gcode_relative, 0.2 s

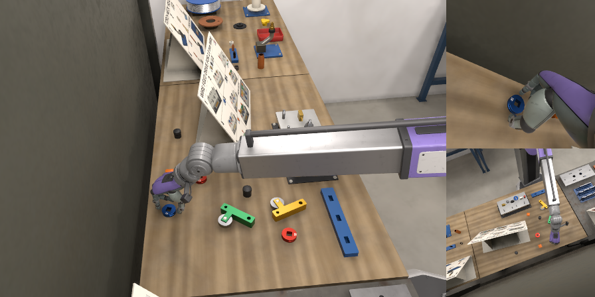R 895 -321 16, 0 0 -100, 89 -45 0, 28, tips 15 16 122, 15 80 123, 6 36 86, -9 31 78, -18 32 70. Base. Camera 843 373 834, -12 -74 -67, -98 21 -5

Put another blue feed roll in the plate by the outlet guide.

G91 G1 X0.2 Y-0.2 Z-1.0 A0.0 B0.0 C0.0 S26.3
M100 (thumb) -0.1 3.2 0.0
M100 (index) 0.3 2.6 0.0
